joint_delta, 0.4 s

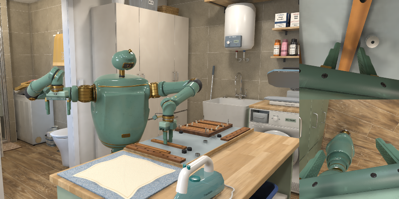R joints 98 102 -58 133 -126 145 -172, 267 -420 212, 0 0 -100, -50 -87 0, 110. L joints 113 36 -115 109 119 -83 -59, 462 160 35, 0 0 -100, -46 89 0, 38. Torso joints 289. Base. Camera 1829 -497 497, -92 37 -14, 37 93 0

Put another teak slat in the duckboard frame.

L496500499499496502500462 B500500500
